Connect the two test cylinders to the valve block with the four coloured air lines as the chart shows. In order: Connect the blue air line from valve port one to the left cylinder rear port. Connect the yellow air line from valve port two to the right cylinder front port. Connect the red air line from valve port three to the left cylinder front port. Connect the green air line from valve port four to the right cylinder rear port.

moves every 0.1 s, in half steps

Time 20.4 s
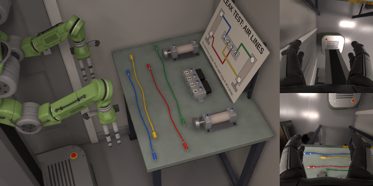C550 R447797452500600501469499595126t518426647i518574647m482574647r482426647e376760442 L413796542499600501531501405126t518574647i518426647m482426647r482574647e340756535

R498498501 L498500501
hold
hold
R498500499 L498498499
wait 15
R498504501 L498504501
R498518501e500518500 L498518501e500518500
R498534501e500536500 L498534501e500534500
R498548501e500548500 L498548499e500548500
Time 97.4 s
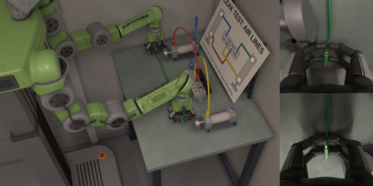C550 R526828483501600500599499511000t519492631i518507631m482512629r482487629e454778455 L500828598501600501402501480000t519510630i518494630m482488629r482512629e432762559

R497476503t500518486 L500474494t500492495i500512492m500511495r500490495
R499448502503502497500m500475482r500526482 L502442485498498492500t500493496i500511494m500510496r500491496
R499424498505504497500 L505418472495496483500t500492495i500512493m500511495r500490495
R503410489511506493500i500472477 L513418455492492469500t500491495i500513492m500512494r500489495
R508406481514508490500 L521432439489488459500t500490494i500514491m500513493r500488494
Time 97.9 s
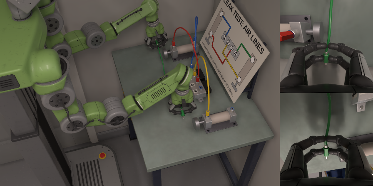C550 R527812483505600505600494508000t519492631i518507631m482512630r482487630e454773454 L503813591517598498404516476000t519510631i518494631m482488630r482512630e427760556

R515408479520510489500 L528448426484488455500i500515490m500514492r500487493
R520408480521512486500e506476482 L534456419481488453500t500489493r500486492
R522412480523514486500e505480480 L537464412480490456500i500516489m500515491
R521414478523514486500e506480478 L540468409480492458500t500488492i500517488m500516490r500485491
R521414476526512487500e508478475 L542472410479492460500i500518487m500517490r500484490
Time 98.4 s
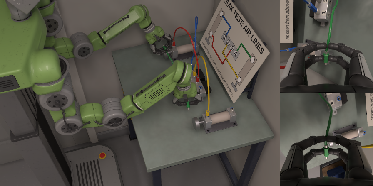C550 R533788478519595524598482494000t519492631i518507631m482512630r482487630e454767449 L514802568554583487420546462000t518510631i518494631m482488630r482512630e413766546

R522414475526512487500e512478476 L541476413481494460500t500487492e481516484
R527412476527512487500 L538484424486496456500t500487491i500519486m500518489r500483489
R531412477527512487500 L532488434493496450500i500520486m500519489r500482489
R533418475528512488500 L528490433492494453500t500486491i500521485m500520488r500481488
R534420472530512488500 L533488421485494458500t500486490i500521484m500520487
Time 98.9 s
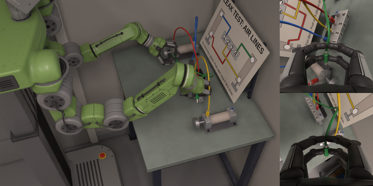C550 R541766472533584543594475478000t519492631i518507631m482512630r482487630e458760442 L524798549582555483444568453000t518510631i518494631m482488630r482512630e401774539

R538424471534514487500 L539490411478496464500t500485489i500522483m500521486r500480487
R540428473538514486500 L543488406475496467500m500522485r500479486
R543440474540514485500 L545488405471494468500t500484489i500523482m500523485
R546452478542512485500 L545492405469490469500t500484488i500524481m500523484r500478485
R546470486542512485500e506508482 L542494410467486467500t500483487m500524483r500477484e515530486
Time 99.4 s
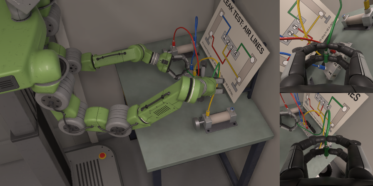C550 R552751467546564562588475460000t519492631i518507631m482512630r482487630e462758434 L536795527593529479465568435000t518510631i518494631m482488630r482512630e400779535

R545486492542512487500 L537496420466482466500i500525480e521520484
R534502497534510489500 L527496445472484472500t500482487i500525479m500525482r500476483
R523508502525506491500e502540493 L516496465480488480500i500526478m500526481
R518514506519504493500e505540497 L510496475484488486500t500481486r500475482e513480494
R518514506519504493500 L506498478484490488500
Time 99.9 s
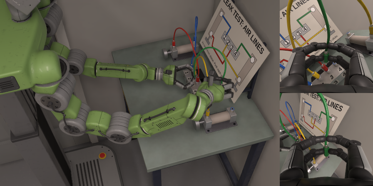C550 R562750466555541573583481448000t519492631i518507632m482512630r482487630e462765431 L543793513599505487486557419000t519509631i518494631m482487630r482512630e405778532

R520524507525504493500 L511498480479482485500e526500483
R530540511533504493500 L515502479471472483500
R537562515539504492500 L513498480468468480500i500527477m500527480
R539580521541504491500 L512504491467466484500
R535584524537504490500 L510502499465464486500
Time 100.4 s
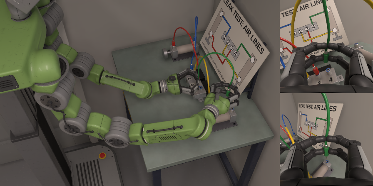C550 R571762469559515580581493442000t519492631i518507632m482512630r482487630e460774431 L547793510599489511514535407000t519509631i518494631m482487630r482512630e414778526

R530586527529504492500 L508504506466460490500
R526588528519502495500 L507504511467458492500
R525586531510502497500 L506504513468458496500e568460451
R522580529504500499500e527502509 L506508515471460499500e566458452
R519570526 L508510514476464502500
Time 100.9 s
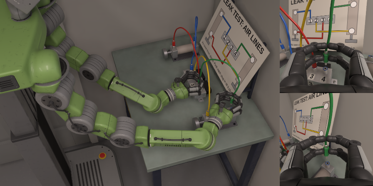C550 R579784476560500580580499440000t519492631i518507632m482512630r482487630e464778434 L549795513588492548548507413000t519509631i518494631m482487630r482512630e429771515

R516556523 L510516516480470503500
R511536518 L514514515486478504500
R505524511 L510514514493486504500
R500508506 Le518502491
Re504494501 L497498503499498502500e504510499
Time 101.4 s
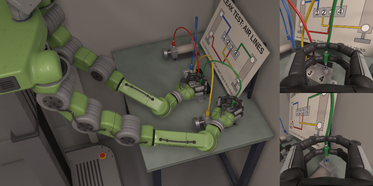C550 R582794479560500580580500440000t519492631i518507632m482512630r482487630e468776435 L552800517578500563563500422000t519509631i518494631m482487630r482512630e439767509

L496498501
hold
hold
hold
hold
R497498503 L497496505
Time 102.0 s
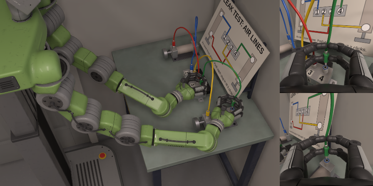C550 R582794479560500580580500440000t519492631i518507632m482512630r482487630e468776435 L552800516578501563563500422000t519509631i518494631m482487630r482512630e439768509

L495496505
R497496503
hold
hold
R499504502 L496504501
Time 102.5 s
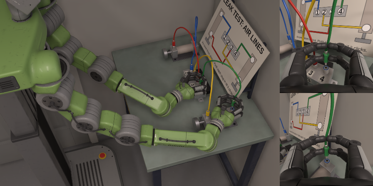C550 R582794480560500580580499440000t519492631i518507632m482512630r482487630e468776435 L552800517578501563563500422000t519509631i518494631m482487630r482512630e438769510

R501510502e508494500 L496510499e505508497
R501514502 L496514501
R499518502 L496514501
R497520503 L496516501
R497520503 L496518501
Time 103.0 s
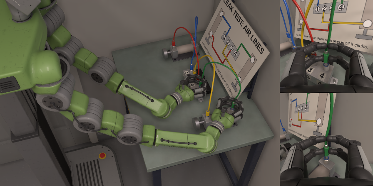C550 R583797480560500580580499440000t519492631i518507632m482512630r482487630e470775435 L551803517578500563563500422000t519509631i518494631m482487630r482512630e439770509

R496518501500502500500 L497518503
R496524501 L497522503r500474481
R499526502 L497526503
R499530502 L497530503501500502500
R499532502r500527481 L497532503
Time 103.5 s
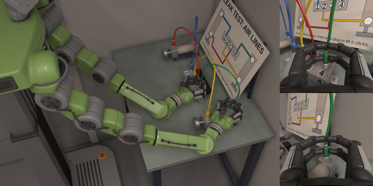C550 R583801480561499580580499439000t519492631i518507632m482512630r482487630e473774435 L551806517578499563563499422000t519509631i518494631m482487631r482512630e442770508

R499528502 L497530503
Re502500499 Le499512498
L497526503
R499522502 L497520503
R497514503 L497510503e485516506
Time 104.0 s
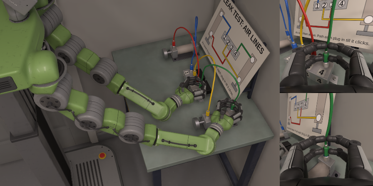C550 R583801480561499580580499439000t519492631i518507632m482512630r482487630e474773435 L551807516578499563563499422000t519509631i518494631m482487631r482512630e443770508

R497508503 L497504503e483516507
R497504503 L497500503e489510505
R497502503 L496498501e494504502
Le498502501
hold
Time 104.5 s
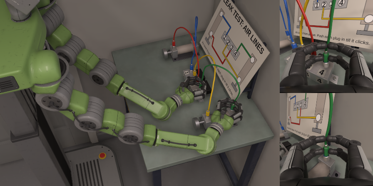C550 R583801480561500580580499439000t519492631i518507632m482511630r482487630e472774435 L552807516578500563563500422000t519509631i518494631m482487631r482512630e440773509

hold
R497496503 L496496501
R497492503 L496494501
R497490503
hold
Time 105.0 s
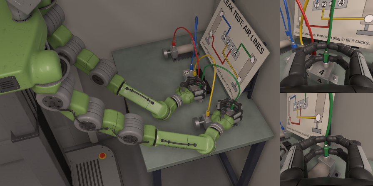C550 R583801480561501580580500439000t519492631i518507632m482512630r482487630e471774435 L552807516578500563563500422000t519509631i518494631m482487631r482512630e439773509

hold
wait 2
R497494503t500515487i500475479m500477484r500524483 L496496501t500484488i500524480m500525482r500477483
R497498503t500504494i500489490m500489493r500512492 L497498503t500495494i500510490m500513491r500489492
R496498501t500491500i500508498m500504500r500497499 L494498502t500508499i500491498m500497498r500504499
R494498500t499486501i500515499m500510501r500492500 Lt500512500i500484499m500491500r500510500
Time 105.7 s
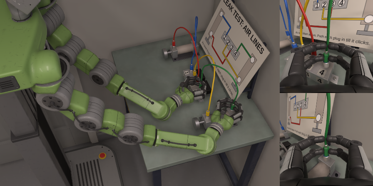C550 R583801480561500580580499439001t519490630i518507630m482512629r482486630e471774435 L551807517578500563563500422002t519510629i518493630m482487630r482512630e439773509

R488496493t499486502i500517500m500512502r500490501 L488498495t500513501i500483500m500489500r500511501
R483494482t500492501i500512501 L480498489t500508501i500488501m500491501
R480488462t500498499i500504500m500504500r500497500 L468494482i500496501m500497501r500504501
R476484442r500500501e481514476 L457488478t500500501r500501500
R480480425i500499500r500501500e489508468 L439484475t500499500m500501500r500499500
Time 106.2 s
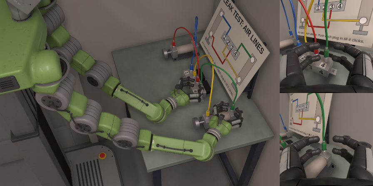C550 R579799470561500579579499439028t518478630i518522630m482522630r482478631e466777432 L545805512578500563563500422029t519523631i518478631m482478631r482523631e434775509

R488478414t500501500m500499500e502498462 L429478473
R491476409 L422478473
R489476412 L423480475
R489480420 L430484479
R492486432 L440486483
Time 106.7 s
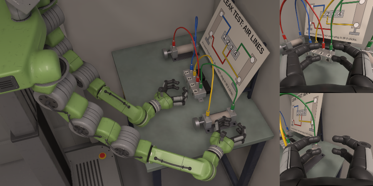C550 R577794447561500580580499439027t518478630i518522630m482522630r482478630e466776422 L526800505578501562562500422028t519522630i518478631m482478630r482522631e418780512

R494490448 L453490488
R495490464 L466494490
R495494483
L494498500
hold
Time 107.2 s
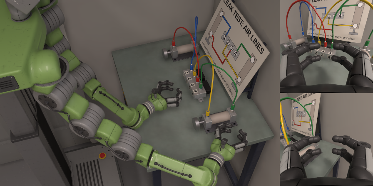C550 R576793441561500580580500439027t518478630i518522630m482522630r482478630e467774418 L521799503578500563563500422028t519522630i518478631m482478630r482522631e414781513

hold
hold
hold
hold
hold
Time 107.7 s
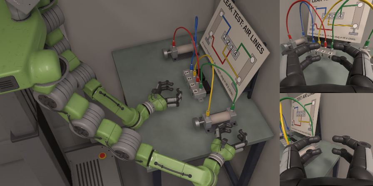C550 R576793441561500580580499439027t518478630i518522630m482522630r482478630e467774418 L521799503578500563563500422028t519522630i518478631m482478630r482522631e414781513

hold
hold
hold
hold
hold
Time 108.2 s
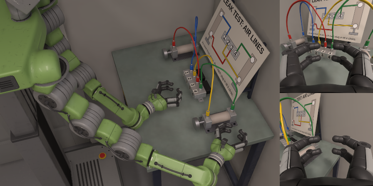C550 R576793441561500580580499439027t518478630i518522630m482522630r482478630e467774418 L521799503578500563563500422028t519522630i518478631m482478630r482522631e414781513

done
